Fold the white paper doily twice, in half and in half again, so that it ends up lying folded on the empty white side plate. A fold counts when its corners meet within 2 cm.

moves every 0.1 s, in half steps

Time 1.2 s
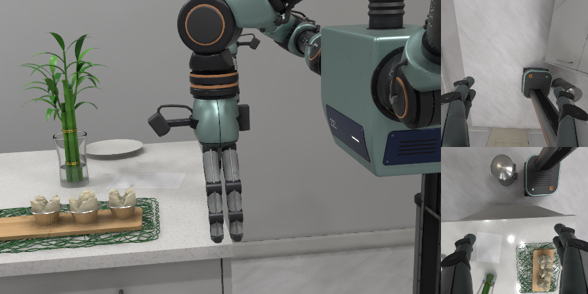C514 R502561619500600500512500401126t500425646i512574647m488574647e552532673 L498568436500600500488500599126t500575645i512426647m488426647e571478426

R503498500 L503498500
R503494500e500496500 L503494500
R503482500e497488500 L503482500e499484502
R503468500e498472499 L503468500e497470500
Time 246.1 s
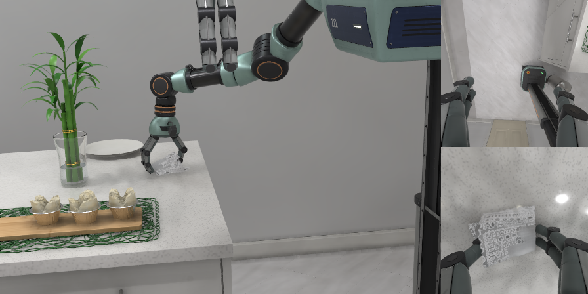C514 R456621670491600496411491456065t500459645i512542647m488542646e532543644 L498518435500600500488500599126t500575645i512426647m488426647e571427426

R516504505487500523500t500505500i500493500m500493500
R516504505486500524500t500505500i500495500m500495500
R513504506488500521500t500505501i500495500m500495500
R509506502490500515500t500504501i500495500m500495500
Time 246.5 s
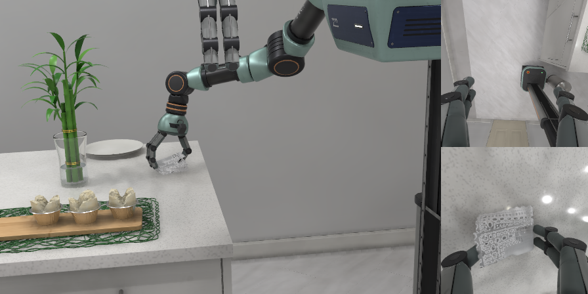C514 R458620671477597489413475457057t500464645i512538647m488539647e542542651 L499517435500600500488500599126t500575645i512426647m488426647e571427426

Rm500495500
Ri500495500m500495500
Ri500495500m500495500
Rt500500501i500499500m500499500
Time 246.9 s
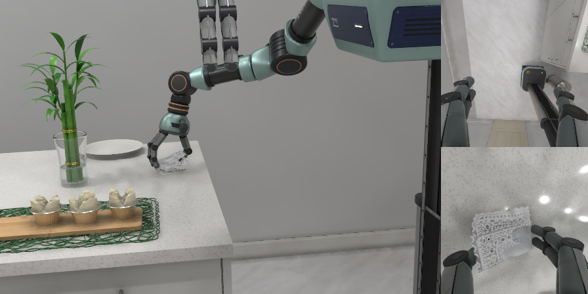C514 R458619671476596488414473457053t500465645i512535647m488536647e544541652 L498518435500600500488500599126t500575645i512426647m488426647e571427426

Rt500504500i500497500m500497500
R503510500t500508499i500495499m500495499
R503510500496500505500
R504506498494502511500t500506499i500494499m500494499
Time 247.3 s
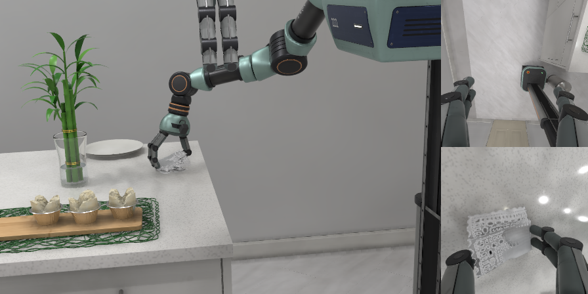C514 R458620671474596487414471458044t500472644i512532646m488534646e544541652 L498518435500600500488500599126t500575645i512426647m488426647e571427426

R507500501492502517500t500504500i500494500m500494500
R510502503493500512500t500503500i500495499m500494500
R510504503t500503500i500495499
R504506501505500491500t500503500i500495499m500494499
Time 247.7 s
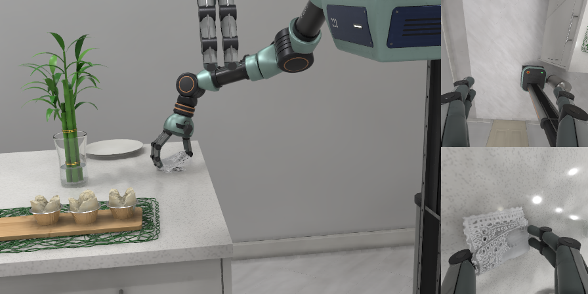C514 R459620672469594485416466459036t500476643i512529646m488531646e548540655 L499517436500600500488500599126t500575645i512426647m488426647e571427426

R500508497510500478500i500495499
R497508495514500473500t500502500
R497508495514500473500t500501501i500496500
R497502497513500472500t500500501i500498500m500497500
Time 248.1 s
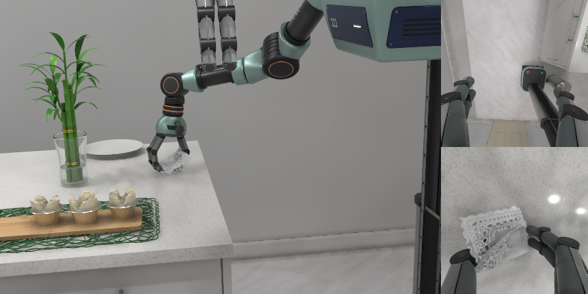C514 R458621671488599494411486456034t500476644i512527646m488529646e539543649 L498518435500600500488500599126t500575645i512426647m488426647e571427426

R500494497513500472500t500499501
R506492502512500479500t500497500i500501500m500500501
R513494506507500488500t500495500i500503500
R516496505505500491500t500485501i500513501m500510501
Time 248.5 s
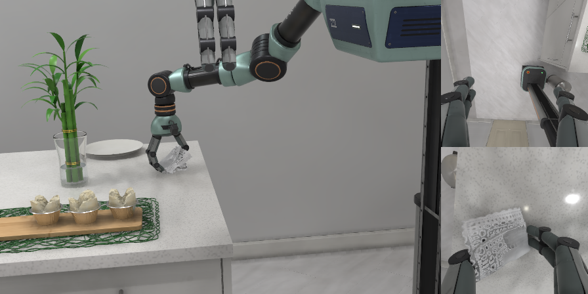C514 R460620672502600500410502456040t500472645i512528646m488530647e531543644 L498518436500600500488500599126t500575645i512426647m488426647e571428426

R516496505503500493500t500493501i500504501m500502500
R516496505503500493500t500488500i500510500m500509499
R513498506504500495500t500497500i500503500m500503500
R512500504504500495500t500489500i500511500m500511500
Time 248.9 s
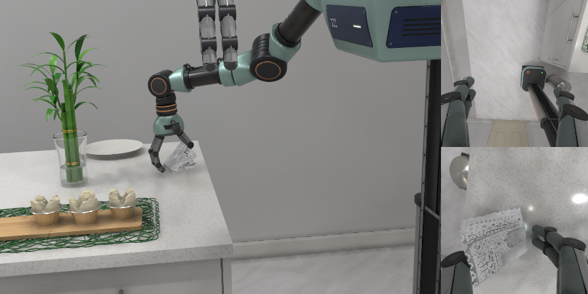C514 R463620673506600503411507456059t500461645i512538647m488538647e531543644 L498517436500600500488500599126t500575645i512426647m488426647e571428426

R510502503503500493500t500486500i500514500m500514500
R504502501505500491500m500513500
R501502498503500493500
Ri500506500m500505500
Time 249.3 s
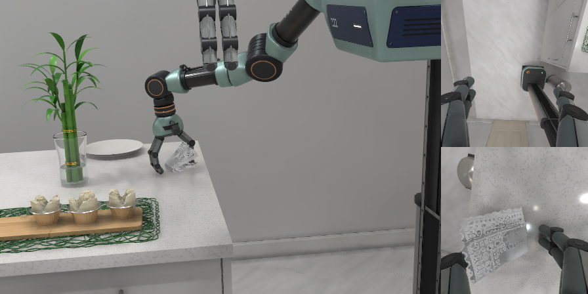C514 R463620674511599505411513456083t500448645i512548647m488548647e528543642 L498517436500600500488500599126t500575645i512426647m488426647e571427426

Rm500505500
R501504498501500498500i500505500m500505500
Ri500506499m500506499
hold
R503504500i500506499
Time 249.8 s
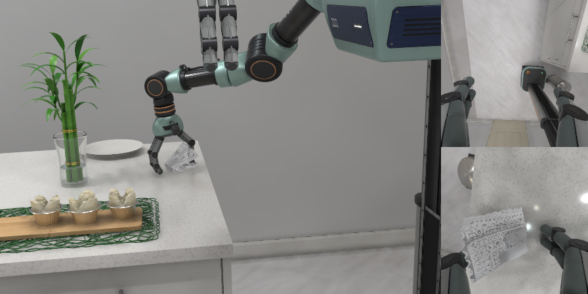C514 R463620674512599506411513456086t500447645i512551646m488552646e528543642 L498517436500600500488500599126t500575645i512426647m488426647e571427426

R504502501496500505500i500505500m500504500
R504500501491500514500
R506498502488500524500
R510496503486500530500i500498500m500498500
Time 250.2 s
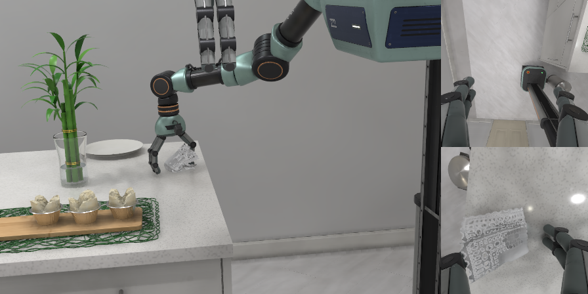C514 R463621674505600502410505456090t500447645i512555646m488555646e535543646 L498518436500600500488500599126t500575645i512426647m488426647e571428426

R512494504484500533500i500496500m500497500
R510492503481500533500
R509490502481500533500
R509492502482500535500
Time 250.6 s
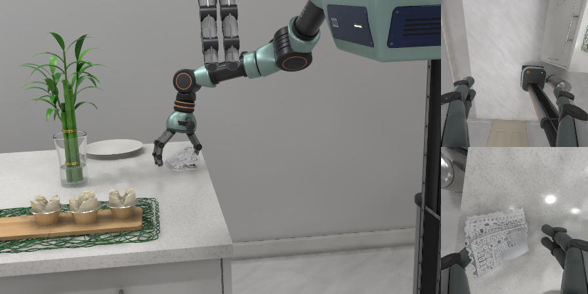C514 R465619675479597489413476457088t500447645i512552646m488553646e549538656 L499517436500600500488500599126t500575645i512426647m488426647e571427426

R510494503482500535500m500499500
R510496503483502530500
R506500502486502520500
R502504501t500500501
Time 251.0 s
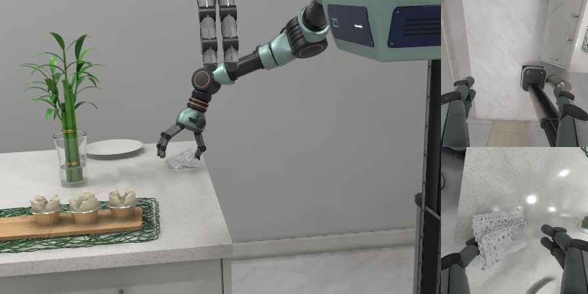C514 R466616675461590481419456460086t500448645i512552646m488552646e557532663 L499517436500600500488500599126t500575645i512426647m488426647e571427426

hold
hold
hold
R504512501501500498500t500503500i500494500m500494500
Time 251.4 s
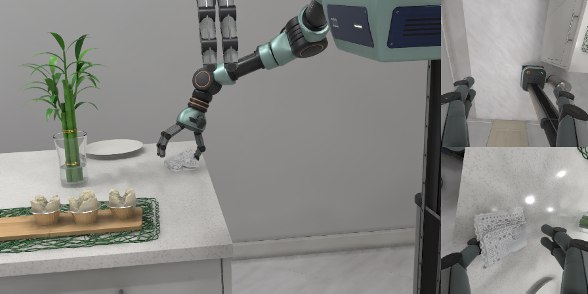C514 R466616675460590480419456461085t500449646i512552646m488552646e557532663 L498518435500600500488500599126t500575645i512426647m488426647e571427426

R509516502503500493500t500507500i500490500m500490500
R509518502506498489500t500499500i500498500m500498500
R506516502506498489500t500502500i500497500m500496500
R506514502504500488500t500502500i500496500m500496500
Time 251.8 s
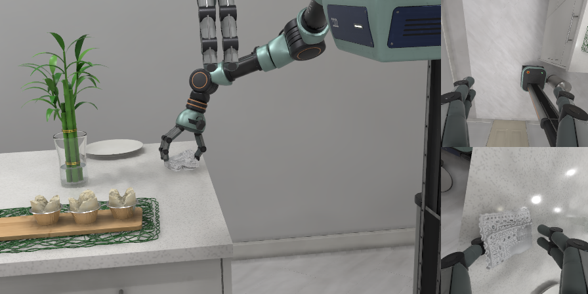C514 R467618676468593484417464458071t500458645i512546646m488546646e556534661 L498518435500600500488500599126t500575645i512426647m488426647e571427426

R506516502506500487500t500499500i500497500m500496500
R506514502508500483500t500504500i500492500m500492500
R504514501511500480500t500504500i500492500m500492500
R503514500510500478500t500504501i500492500m500492500
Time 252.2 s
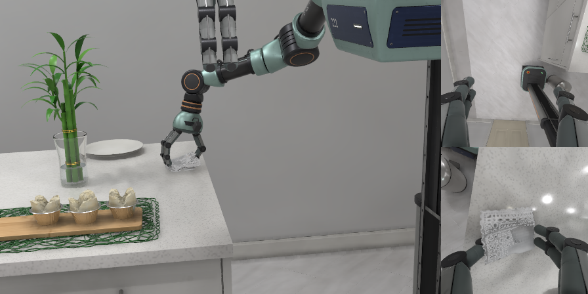C514 R468620676480597490413477457057t500465644i512539646m488539646e551537658 L498518436500600500488500599126t500575645i512426647m488426647e571427426

R500514497512500476500t500503501i500493500m500492500
R500514497512500476500t500504501i500493500m500492500
R500514497512500479500t500504500i500493500m500493500
R501514498511500480500t500505500i500494500m500493500
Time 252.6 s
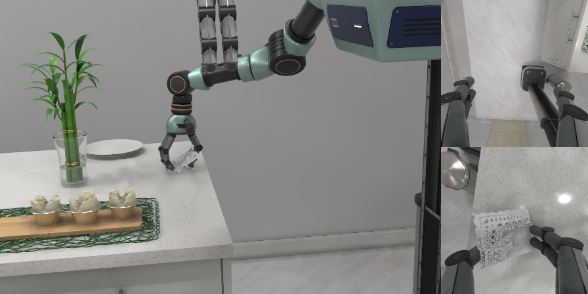C514 R467621676495600498410495456046t500468645i512531646m488533646e542542651 L498518435500600500488500599126t500575645i512426647m488426647e571427426

R503512500508500483500
R507512501t500502500i500498500
hold
R509510502501500496500
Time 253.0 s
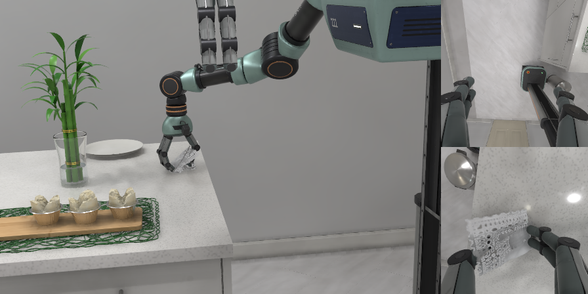C514 R467622676501600501410501456040t500472645i512528646m488530646e539543649 L498518435500600500488500599126t500575645i512426647m488426647e571427426

hold
R507510501m500498501
Rt500499501
hold
Rt500499500
hold
R507508501501500496500
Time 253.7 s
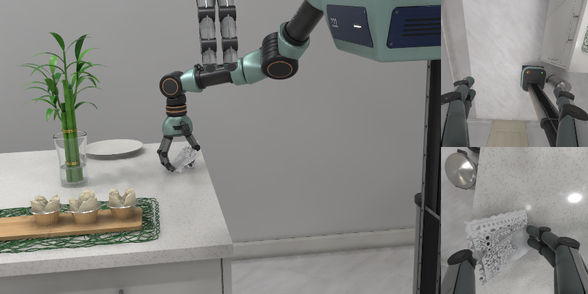C514 R467622676501600501410502456040t500471645i512527646m488529646e538543648 L498518435500600500488500599126t500575645i512426647m488426647e571427426

R507506501503500490500
R506504499505500484500
R504502498507500482500
R504502498508500483500i500501501
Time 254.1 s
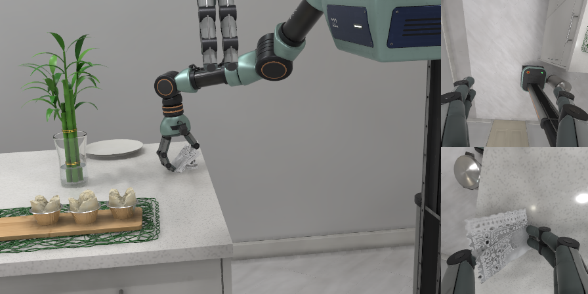C514 R467621676509600504411510456040t500470645i512527646m488528646e534543646 L498518436500600500488500599126t500575645i512426647m488426647e571427426

R507502501t500498501i500503501m500502501
R516502505502500494500i500504501
R522502508500500497500t500489500i500513500m500512500
R524502509498502499500t500498499i500504500m500504500
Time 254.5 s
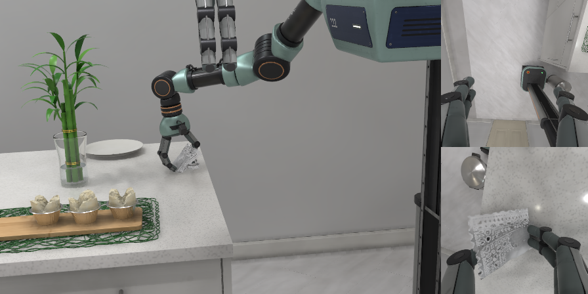C514 R468621676513599506411514456044t500468646i512529646m488529646e534543645 L498518435500600500488500599126t500575645i512426647m488426647e571428426

R521502509t500491499i500512500m500511500
R519502508500500500500t500497500i500507501m500506501
R518500507501500498500t500489500i500516500m500515500
R516500505501500496500t500483500i500524499m500524499
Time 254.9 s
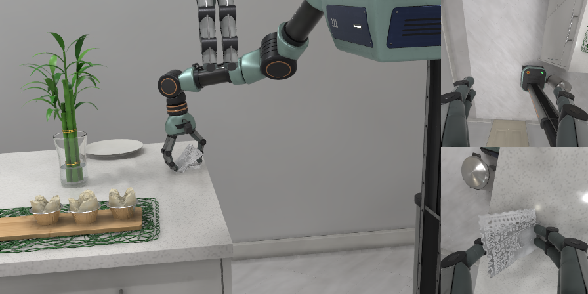C514 R472620678512599506411513456065t500459645i512542647m488542646e538543648 L498517436500600500488500599126t500575645i512426647m488426647e571427426

R510500503501500496500t500480500i500529497m500529497
Ri500526497m500526497
Rm500519497
R503502500i500497501m500509498
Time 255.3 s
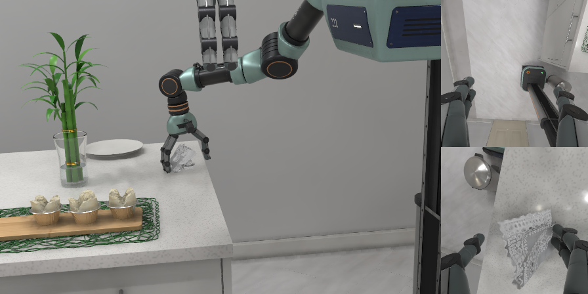C514 R473620679513599506411514456113t500440646i512571644m488571644e538543648 L498517436500600500488500599126t500575645i512426647m488426647e571427426

Ri500491502m500502500
Ri500488502m500497501
Ri500488503m500494502
Ri500489502m500492502
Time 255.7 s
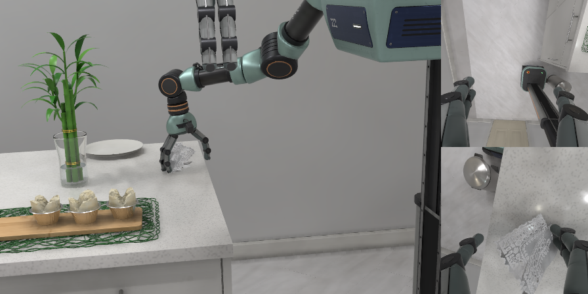C514 R473620679513599506411514456111t500439645i512565645m488572644e538543649 L498518436500600500488500599126t500575645i512426647m488426647e571427426

Ri500490502m500491502
R504502501i500491502m500491502
R501500498i500492502m500492502
R500498497m500493502
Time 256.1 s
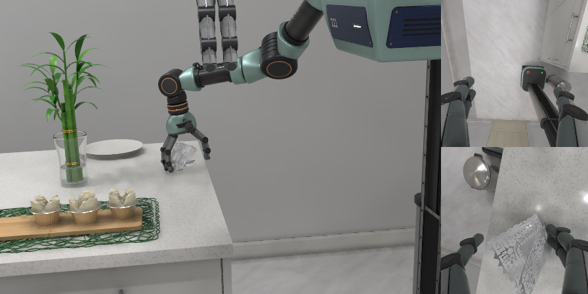C514 R473620679513599506411514456104t500439646i512558647m488562646e538543648 L498517436500600500488500599126t500575645i512426647m488426647e571427426

R500496497m500494501
R503494500
R503492500i500502500m500497500
R503486500500500500500i500505499m500501500
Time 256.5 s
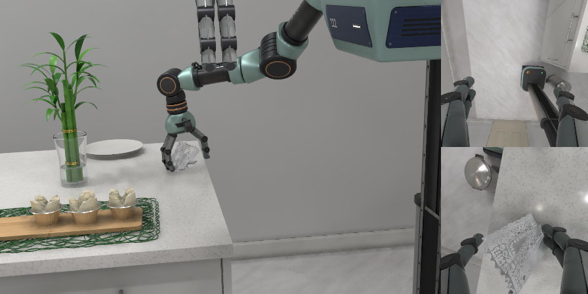C514 R473619678514599506411515456099t500439646i512554648m488557647e538543648 L498517436500600500488500599126t500575645i512426647m488426647e571427426

R498470499498500506500m500502500
R498452499494498511500i500504499
R499438502491494514500
R501432506492488517500
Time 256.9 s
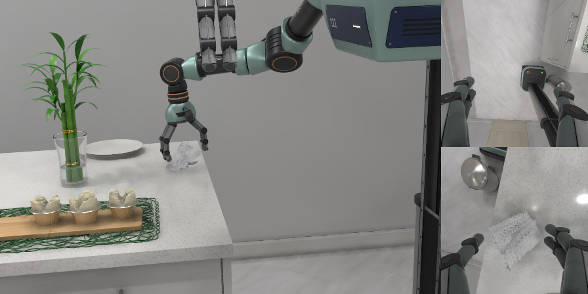C514 R472610678507600503411508454102t500439645i512559647m488558647e543538655 L498518436500600500488500599126t500575645i512426647m488426647e571428426

R502438510489482520500
R505452509489482517500
R503472505492488509500
R503490500
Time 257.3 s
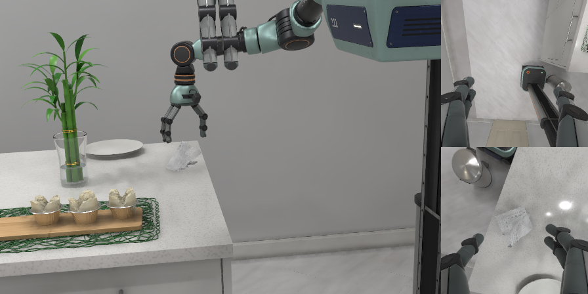C514 R472600680496600497417495444102t500439645i512559647m488559647e550527664 L499517436500600500488500599126t500575645i512426647m488426647e571427426

hold
R501498498
R502500501502502501500
R495508509511508506500
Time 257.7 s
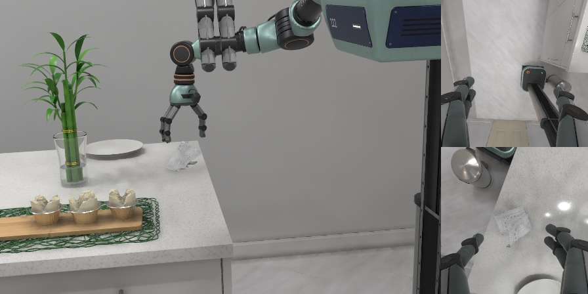C514 R471601680496600497417495444102t500439645i512559647m488559647e550527664 L498518436500600500488500599126t500575645i512426647m488426647e571427426

R489514517520516511500
R483516517524520514500
R481514518527520517500t500501500
R480510515525520520500
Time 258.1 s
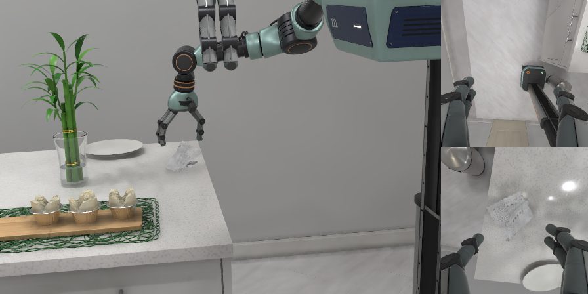C514 R467604684487598515411495455102t500440645i512559647m488559647e552530663 L498517436500600500488500599126t500575645i512426647m488426647e571427426

R483508515524520522500i500499500
R488506511522518520500
R494502508524518522500m500501499
R501500506524518522500t500504501i500497501m500498500
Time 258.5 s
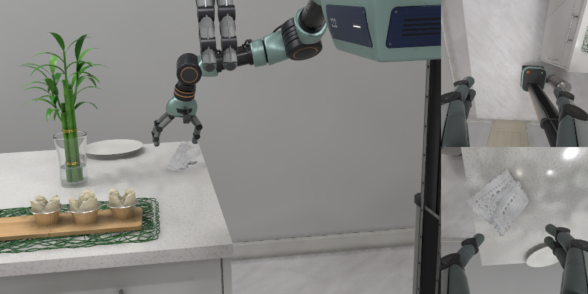C514 R464606688476591535407488467101t500440645i512559647m488559647e555533661 L498517436500600500488500599126t500575645i512426647m488426647e571427426

R507500501521518522500t500501500i500499500m500499500
R516500500520518524500t500503500i500497500m500498500
R525500497520518524500t500499500i500501500m500501500
R534500496518518522500t500503500i500498500m500497500
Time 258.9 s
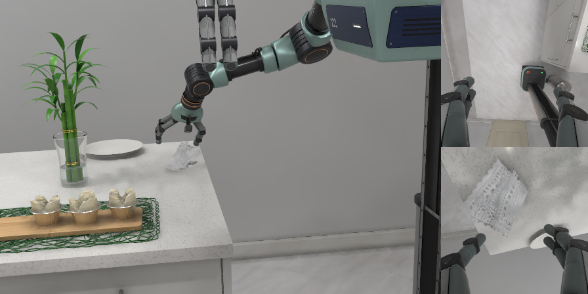C514 R466606688468579551406477476097t500443646i512557647m488557647e561535660 L498517436500600500488500599126t500575645i512426647m488426647e571427426

R539498496517520524500t500501500m500498500
R542496496515520525500t500502500i500497500
R543496494516520528500t500501500m500498500
R541496494513518528500t500502500i500498500m500498500
